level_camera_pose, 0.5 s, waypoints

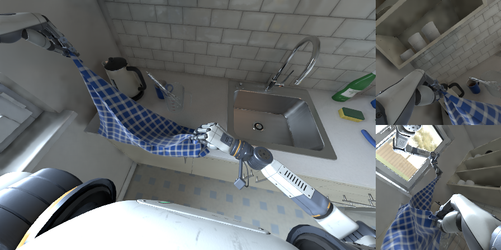R 28 430 212, -70 61 38, -53 -79 30, 0, tips 14 40 125, 21 50 126, 4 48 126, -12 47 122, -27 49 109. L -351 203 379, 16 92 35, -18 38 -91, 0, tips 15 -47 124, 28 -50 126, 3 -49 126, -13 -47 122, -28 -49 109. Head 11 58. Camera 1518, 0 85 53, 100 0 0
R507608303430561538447421530000t500500500i500500500m500500500r500500500l500500500 L412551345516592535482538409000t500500500i500500500m500500500r500500500l500500500 E500500

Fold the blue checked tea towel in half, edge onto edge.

R519585306431565530452427548000t504529487i498484494m501492496 L411541342t503477489i491515493m502509495r500499500 E500499
